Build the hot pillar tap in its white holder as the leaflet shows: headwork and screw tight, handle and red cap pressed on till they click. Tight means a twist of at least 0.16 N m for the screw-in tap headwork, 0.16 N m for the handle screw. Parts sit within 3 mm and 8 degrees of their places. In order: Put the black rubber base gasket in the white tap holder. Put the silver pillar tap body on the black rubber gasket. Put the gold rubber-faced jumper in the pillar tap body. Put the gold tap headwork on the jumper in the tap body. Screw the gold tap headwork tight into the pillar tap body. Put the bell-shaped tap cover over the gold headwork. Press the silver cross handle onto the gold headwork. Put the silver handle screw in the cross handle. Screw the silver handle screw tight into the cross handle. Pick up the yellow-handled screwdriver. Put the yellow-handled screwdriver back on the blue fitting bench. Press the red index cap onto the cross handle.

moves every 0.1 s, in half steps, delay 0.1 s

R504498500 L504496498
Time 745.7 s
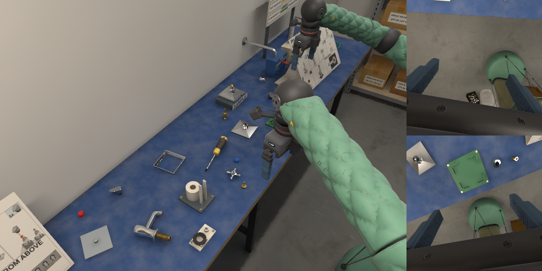C543 R595664530504600502574496567110e701663573 L545658388503600501574497568110e592620270

E490498
E465493
R502496499 E433487
E408482
L503498501 E401481
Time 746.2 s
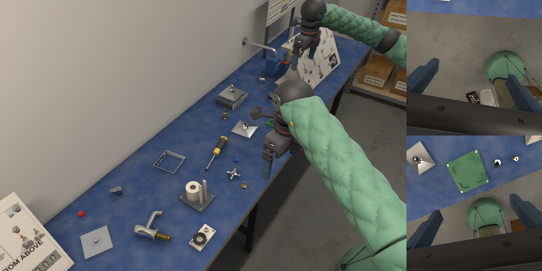C543 R595664530504600502574496567110e701663573 L545658388503600501574497568110e592620270

E417484
E448490
hold
hold
hold
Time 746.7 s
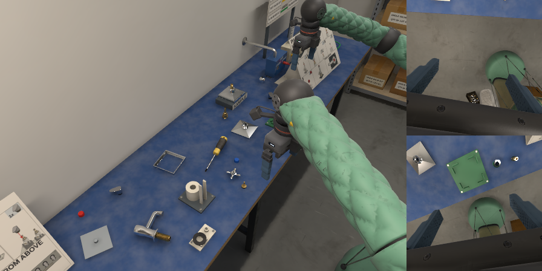C543 R595664530504600502574496567110e701663573 L545658388503600501574497568110e592620270

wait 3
R504496501 L504494498
R504488501e492494497 L504486498e491490508
R503474500e492480497 L503474500e489476507
R504458498e492464497 L504460501e488460509
R504448498e491458495 L506448499e490454510
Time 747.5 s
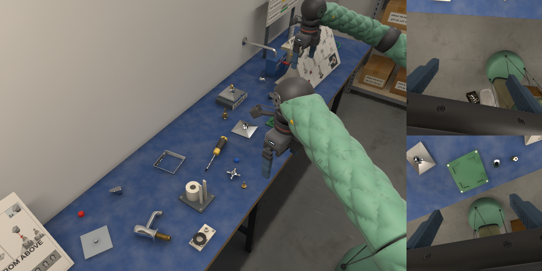C543 R595663530504600502574496567110e701660573 L545657388503600501574497568110e592618270

R503442500e489454494 L504440498e491452511
R503452500e491462495 L503450500e490458510
R503456500e492464497 L503456500e488458509
R503458500e492462497 L504458501e488458509
R503452500e492458497 L503452500e491454508
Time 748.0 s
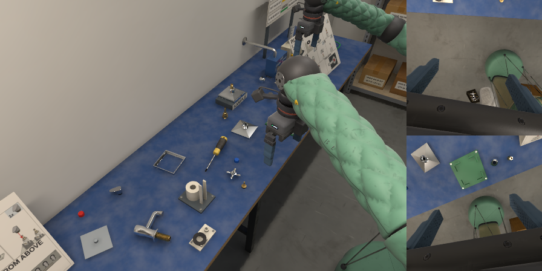C543 R595649530504600502574496567110e701649573 L545644388503600501574497568110e592607270

R506456499e492462497 L504456498e491458508
R504458501e492466497 L504458498e488460509
R504456501e492462497 L504456501e488456509
R503456500e492460497 L504454501e488456509
R503456500e492462497 L503456500e488456509
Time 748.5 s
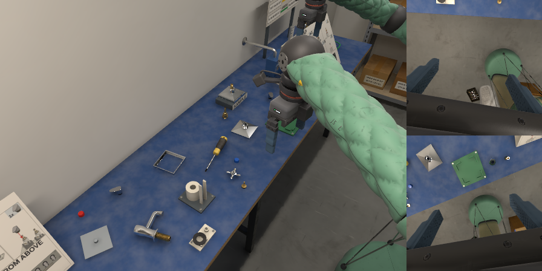C543 R595638530504600502574496567110e701638573 L545633388503600501574497568110e592595270

R503466500e493468499 L504466498e488462506
R504480498 L504480498e487476507
hold
hold
hold
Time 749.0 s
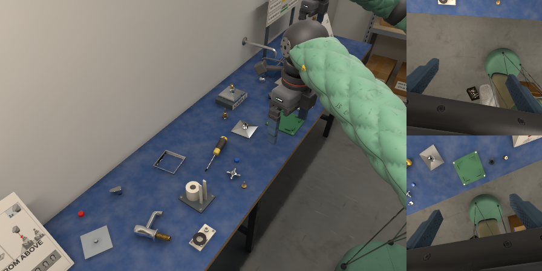C543 R595632530504600502574496567110e701630573 L545626388503600501574497568110e592588270

hold
hold
E510496
E534487
E563476
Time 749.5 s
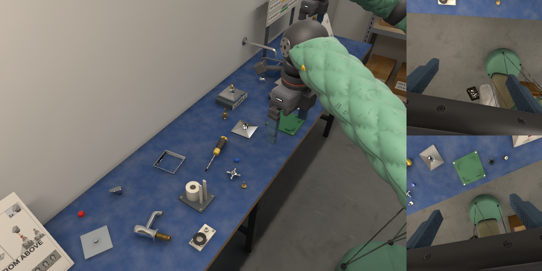C543 R595631530504600502574496567110e701630573 L545626388503600501574497568110e592588270

E579470
E572473
E547482
hold
hold
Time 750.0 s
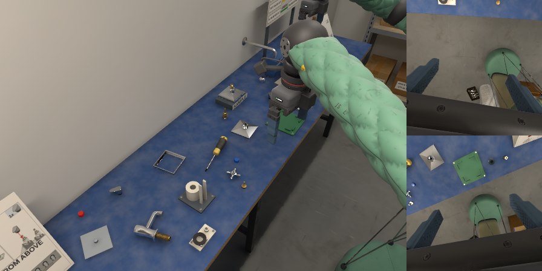C543 R595631530504600502574496567110e701630573 L545626388503600500574497568110e592588270

hold
hold
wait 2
E504501
E523506
E554515
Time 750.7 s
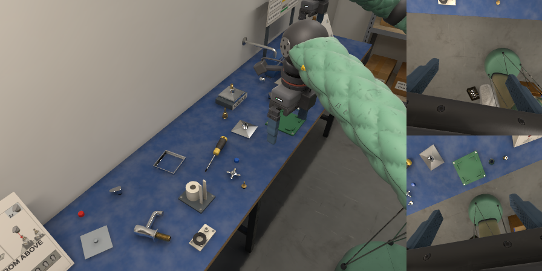C543 R595631530504600502574496567110e701630573 L545626388503600500574497568110e592588270

E588525
L504496500 E614532
E627536
E622534
E602529
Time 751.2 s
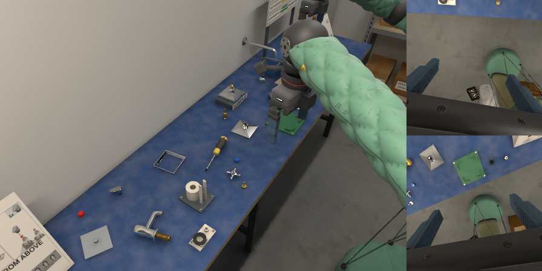C543 R595631530504600502574496567110e701630573 L545626388503600501574497568110e592588270

R504498500 E566519
hold
hold
hold
hold
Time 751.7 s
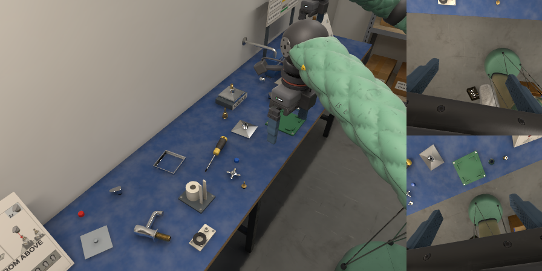C543 R595632530504600502574496567110e701630573 L545626388503600501574497568110e592588270

hold
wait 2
B501502501
B502507502
B504514504
B505520506
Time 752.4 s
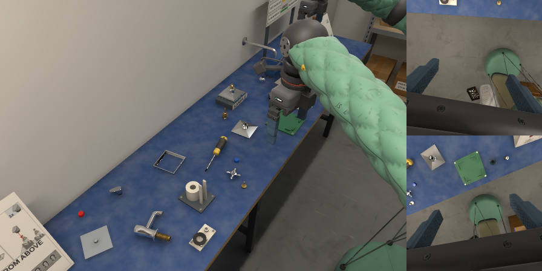C543 R594631529504600502574496568110e700630572 L544626387503600500573497568110e591588269

B507526508
B509531509
B510536510
B511541512
B512546513
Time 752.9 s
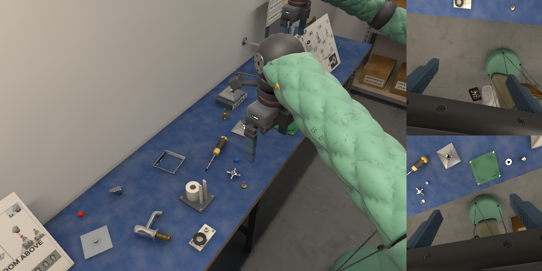C543 R574632516504600502571496570110e681630565 L529626373503600501571497570110e582588258

B513548514
B514550515
B514552516
B514553516
B514553516
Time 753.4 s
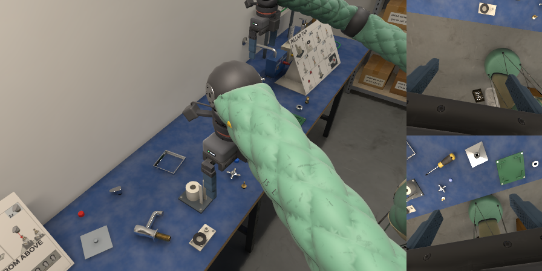C543 R547632498504600502568496573110e649630550 L509626352504600501568497574110e566588238

B514552515
B514552515
B513549514
B512545514
B511542513
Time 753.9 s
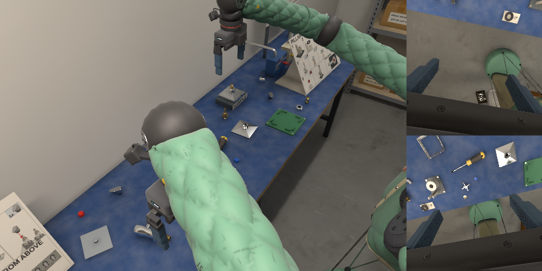C543 R515632472504600502563496577110e617630532 L485626325503600501563497578110e551588216

B510536511
B509532509
B507526508
B506521506
B504514504
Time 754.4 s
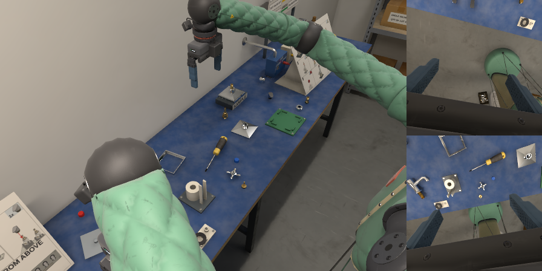C543 R498632458504600502561496579110e595630519 L474626309503600501560497580110e541587201

B502508502
hold
hold
hold
hold
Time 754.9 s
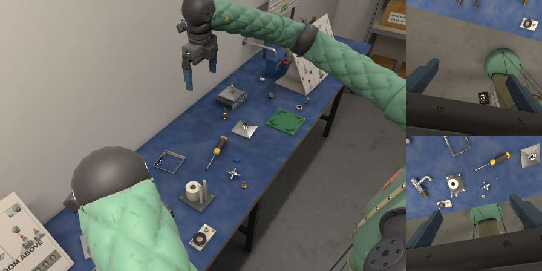C543 R494631454504600502560496580110e590630516 L471626305503600501560497580110e539587198

hold
hold
hold
R505496503
hold
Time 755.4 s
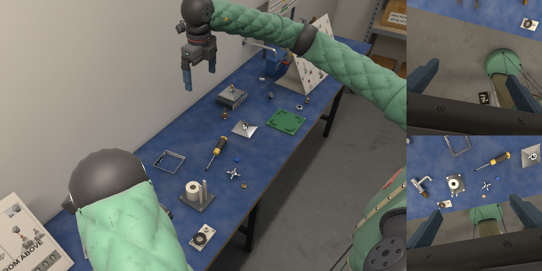C543 R493632454504600503560496580110e590630516 L470626305503600501560497580110e539588197

hold
E498500
E483501
E455504
E420508
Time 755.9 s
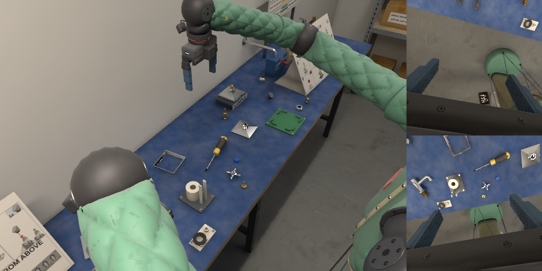C543 R494632454504600502560496580110e590630516 L471626305503600501560497580110e539588198

E389511
E369513
E365513
E376512
E402509
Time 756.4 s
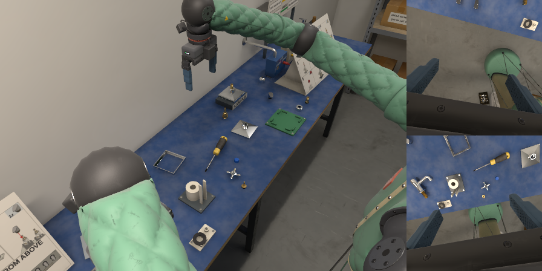C543 R494631454504600502560496580110e590630516 L471626305503600501560497580110e539588198

E437506
hold
hold
hold
hold
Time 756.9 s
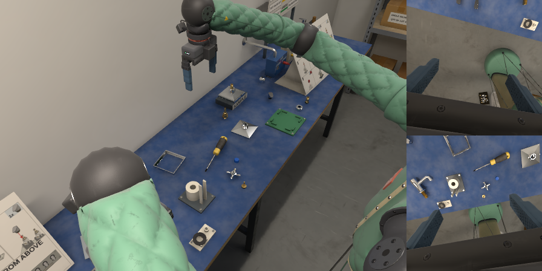C543 R494631454504600502560496580110e590630516 L471626305503600501560497580110e539588198

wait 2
L507516514500500500466
L511536530
L515552548
L519560560
L521566565
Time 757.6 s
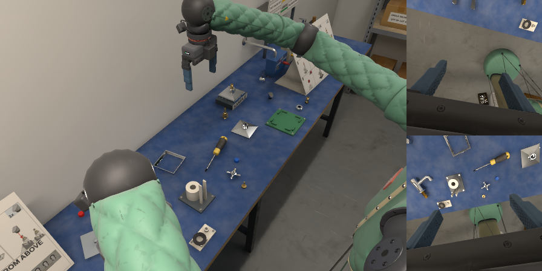C543 R494631454504600503560496580110e590630516 L472633311503600501560497580076e535588200

L523566565
L525568564
L524568562
L521568561
L522566563
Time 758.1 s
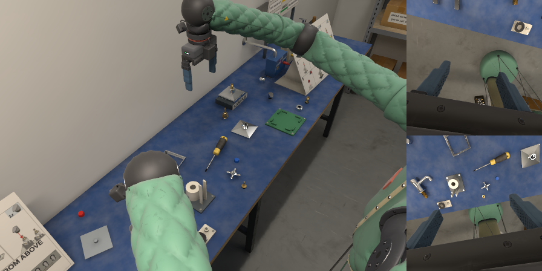C543 R494631454504600503560496580110e590630516 L477651328503600500560498580076e524585209

L521566561
L522568558
L520570559
L520572559
L519570562
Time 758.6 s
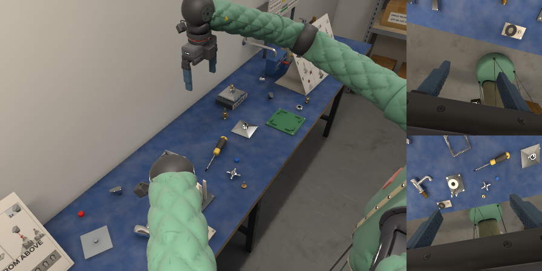C543 R494632454504600503560496580110e590630516 L482670344504600500560498580076e511577224

L519568562501502502500
L520566559
L521566556
L518564558
L518564563
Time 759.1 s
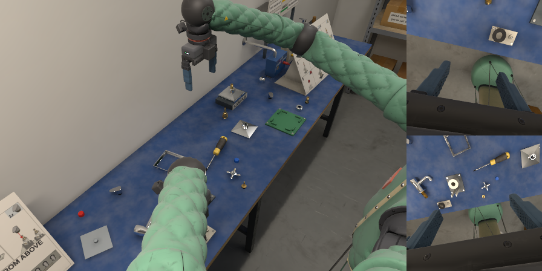C543 R494632454504600502560496580110e590630516 L486689359503600500561498580076e498570248

L517566565
L518564563e440526603
L515550548e442550564
L511532530e452558528
L506514513e470540511
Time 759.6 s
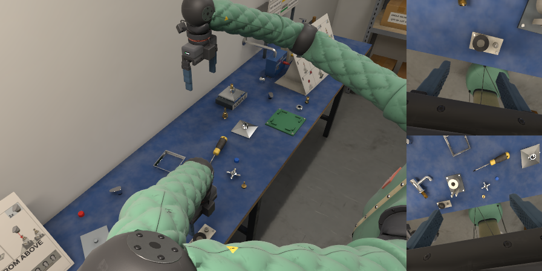C543 R494632454504600502560496580110e590630516 L490706375503600500561498580076e485572273

Le485518510
hold
hold
hold
hold
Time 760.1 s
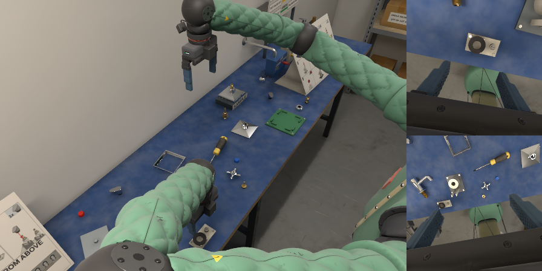C543 R494631454504600503560496580110e590630516 L491708376503600501561498579076e482577273

hold
L504494500
L504494500
hold
hold
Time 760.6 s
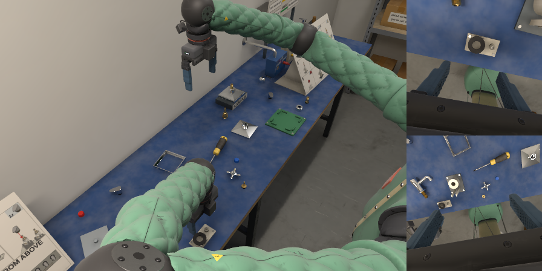C543 R494632454504600503560496580110e590630516 L491708376503600501561498579076e482577273

hold
hold
hold
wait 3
L501516502500500500480
L500536504
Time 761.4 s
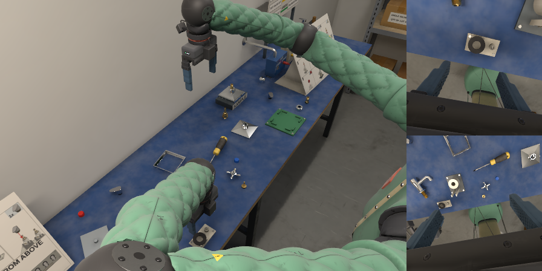C543 R494631454504600502560496580110e590630516 L491708376503600501561498580076e482577273

L497556508
L494568510
L493572508
L494566505
L497550504
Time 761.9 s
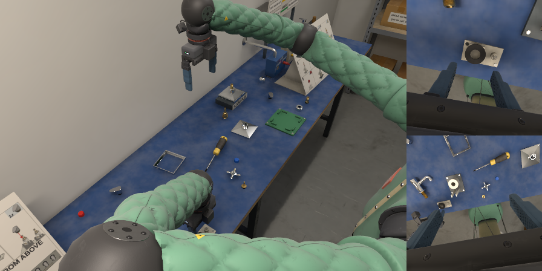C543 R494632454504600502560496580110e590630516 L489723378503600500561498580056e476582283

L499530503503498501500
L501512502
L502502499500500500500
L503498501
hold
